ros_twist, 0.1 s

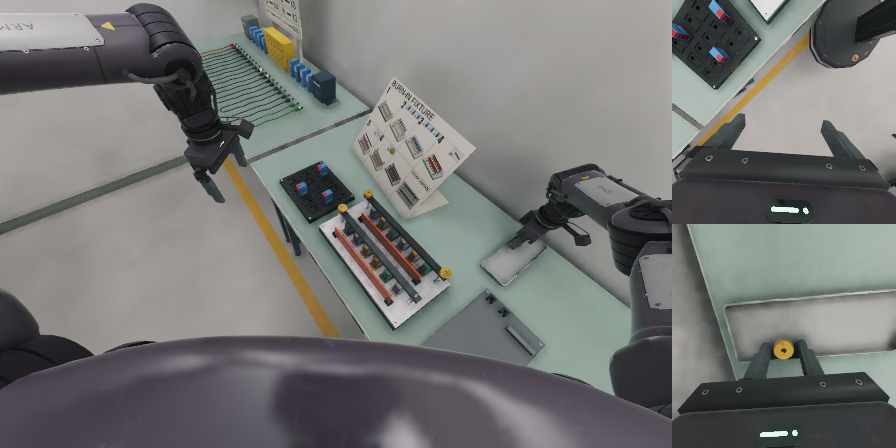R 533 -553 19, -1 0 -100, -62 79 0, 40. L 508 283 273, 0 -1 -100, -99 16 0, 110. Base. Camera 127 4 694, 54 4 -84, 7 -100 0

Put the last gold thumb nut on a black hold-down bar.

right_twist: {linear: {x: 0.000, y: 0.000, z: 0.000}, angular: {x: -0.04, y: -0.04, z: 0.00}}
right_gripper: {position: 0.040}
left_twist: {linear: {x: 0.000, y: 0.000, z: 0.000}, angular: {x: 0.00, y: 0.00, z: 0.00}}
left_gripper: {position: 0.110}
cmd_vel: {linear: {x: 0.000, y: 0.000}, angular: {z: 0.00}}
